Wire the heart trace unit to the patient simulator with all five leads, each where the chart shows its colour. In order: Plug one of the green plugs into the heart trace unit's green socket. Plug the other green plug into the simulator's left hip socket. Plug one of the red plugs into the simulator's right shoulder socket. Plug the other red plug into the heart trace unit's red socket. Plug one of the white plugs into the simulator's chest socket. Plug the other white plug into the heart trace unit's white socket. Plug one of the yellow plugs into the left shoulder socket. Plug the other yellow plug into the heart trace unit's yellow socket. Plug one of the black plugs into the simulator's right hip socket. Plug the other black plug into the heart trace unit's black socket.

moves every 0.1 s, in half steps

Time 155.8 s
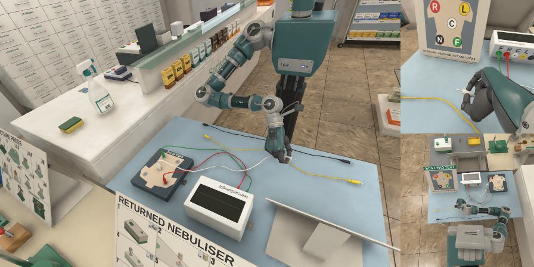C541 R569652376549584475441511420000t517537606i518558608m507545562r490543556l478542551e494620457

R470492505503534493500
R471494507503532493500e500506512
R470494505503532493500
R467496504505532492500
R464496504505532492500
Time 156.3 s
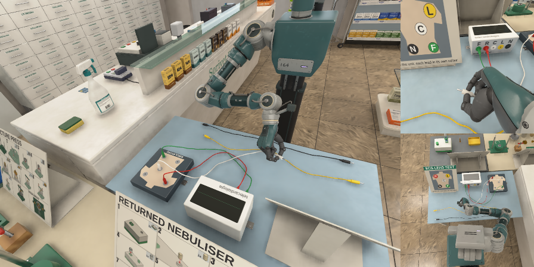C541 R560651376546581464422518441000t517537606i518558608m507545562r490543556l478542551e495623461

R463498505505532492500
R461500506503532493500
R459502507504532495500
R457502506504532495500e496498512
R456502505505532492500
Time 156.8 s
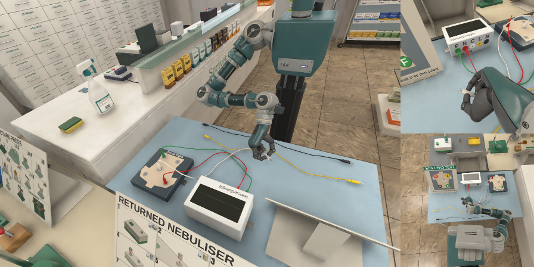C541 R549651378540580455410525465000t518537606i518558608m507545562r490543556l478542551e495624464

R456502505505532492500
R458500505505534492500
R458500505503534493500
R458500505503532493500
R456502505503532493500
